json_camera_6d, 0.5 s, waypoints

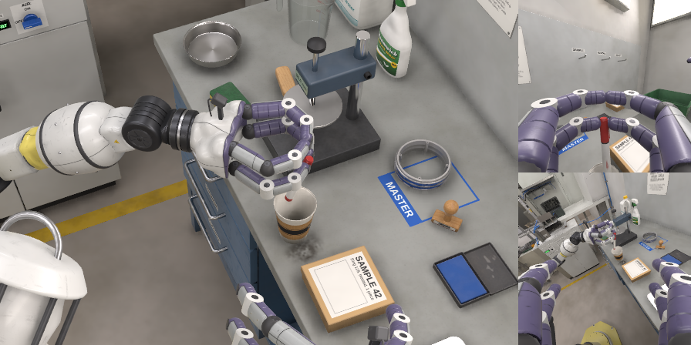R 86 220 1212, -18 -39 90, 95 17 27, 202, tips 29 -117 235, 29 116 235, -29 116 235, -29 -116 235. L 104 -37 1574, 96 18 -20, -26 77 -58, 0, tips 29 12 209, 29 -8 209, -29 -20 209, -29 19 209. Camera 1519, 0 -60 -80
{"right": {"position": [0.086, 0.220, 1.212], "rotation": [0.258, -0.905, -0.337, 0.949, 0.172, 0.265], "gripper": 0.202, "thumb": [0.029, -0.117, 0.235], "index": [0.029, 0.116, 0.235], "middle": [-0.029, 0.116, 0.235], "ring": [-0.029, -0.116, 0.235]}, "left": {"position": [0.104, -0.037, 1.574], "rotation": [-0.051, -0.613, -0.788, -0.264, 0.769, -0.582], "gripper": 0.000, "thumb": [0.029, 0.012, 0.209], "index": [0.029, -0.008, 0.209], "middle": [-0.029, -0.020, 0.209], "ring": [-0.029, 0.019, 0.209]}}

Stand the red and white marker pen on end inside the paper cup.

{"right": {"position": [0.086, 0.220, 1.213], "rotation": [0.259, -0.905, -0.337, 0.949, 0.172, 0.265], "gripper": 0.202, "thumb": [0.029, -0.117, 0.235], "index": [0.029, 0.116, 0.235], "middle": [-0.029, 0.116, 0.235], "ring": [-0.029, -0.116, 0.235]}, "left": {"position": [0.106, 0.007, 1.632], "rotation": [-0.051, -0.614, -0.788, -0.264, 0.769, -0.582], "gripper": 0.000, "thumb": [0.029, 0.005, 0.205], "index": [0.029, 0.003, 0.203], "middle": [-0.029, -0.008, 0.204], "ring": [-0.029, 0.008, 0.204]}}
